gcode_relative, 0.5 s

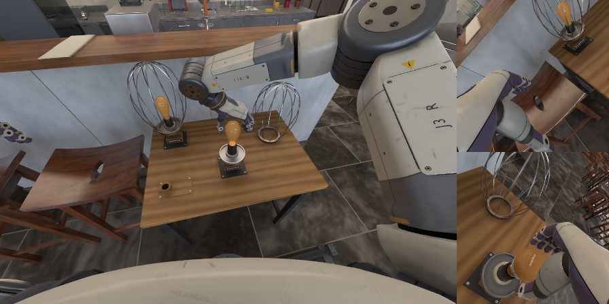R 533 -27 237, 0 0 -100, 29 -96 0, 73, tips 15 3 125, 21 90 126, 4 91 126, -12 91 122, -27 92 108. L 338 495 336, 0 0 -100, -100 0 0, 96, tips 15 12 123, 21 -106 124, 4 -106 125, -13 -107 122, -28 -104 102. Base. Head -1 51. Camera 126 -1 605, 63 -1 -78, -2 -100 0

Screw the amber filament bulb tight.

T1 G91 G1 X-2.2 Y3.6 Z-0.4 A-0.1 B0.3 C56.4 S73.0
